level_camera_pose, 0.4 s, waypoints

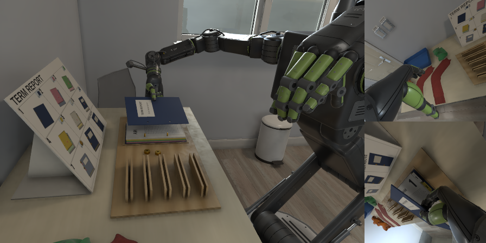R -91 357 932, 26 8 -96, -11 99 5, 0, tips 15 38 124, 23 52 125, 7 51 125, -10 43 56, -22 42 51. L 197 124 349, 0 100 0, 92 0 39, 96, tips 15 12 123, 21 -106 124, 4 -106 125, -13 -107 122, -28 -104 102. Base. Camera 466, 3 43 90, 100 -6 0
R477589483526508404489599505000t500500500i500500500m500500500r500500500l500500500 L549531337500600500592500539096t500500500i500500500m500500500r500500500l500500500 B500500500

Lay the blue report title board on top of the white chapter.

R476594484517500402499600499000t502514495i499494498m499493497r500499500l501499501
